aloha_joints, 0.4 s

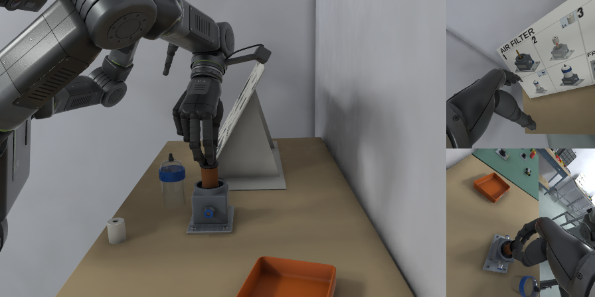R joints 139 18 -123 89 -55 111 -6, 459 -173 130, 0 1 -100, -49 -87 -1, 18, tips 16 30 124, 24 63 125, 6 63 125, -10 40 57, -22 41 52. L joints 93 50 -31 102 67 -115 33, 503 320 238, 0 0 -100, -100 0 0, 96, tips 15 12 123, 21 -106 124, 4 -106 125, -13 -107 122, -28 -104 102. Torso joints 180. Base. Camera 309 -964 357, 21 94 -26, 97 -23 -4
[1.617, 0.880, -0.546, 1.788, 1.163, -2.009, 0.572, 1.00, 0.015, 0.012, 0.123, 0.021, -0.106, 0.124, 0.004, -0.106, 0.125, -0.013, -0.107, 0.122, -0.028, -0.104, 0.102, 2.423, 0.317, -2.154, 1.559, -0.962, 1.946, -0.104, 0.19, 0.016, 0.030, 0.124, 0.024, 0.063, 0.125, 0.006, 0.063, 0.125, -0.010, 0.040, 0.057, -0.022, 0.041, 0.052, 0.180, 0.000, 0.000, 0.000]

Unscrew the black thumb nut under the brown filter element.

[1.618, 0.878, -0.547, 1.787, 1.162, -2.009, 0.572, 1.00, 0.015, 0.012, 0.123, 0.021, -0.106, 0.124, 0.004, -0.106, 0.125, -0.013, -0.107, 0.122, -0.028, -0.104, 0.102, 2.501, 0.451, -2.071, 1.918, -1.371, 1.766, -0.706, 0.03, 0.016, 0.052, 0.116, 0.022, 0.054, 0.122, 0.005, 0.054, 0.121, -0.010, 0.042, 0.056, -0.022, 0.042, 0.051, 0.180, 0.000, 0.000, 0.000]
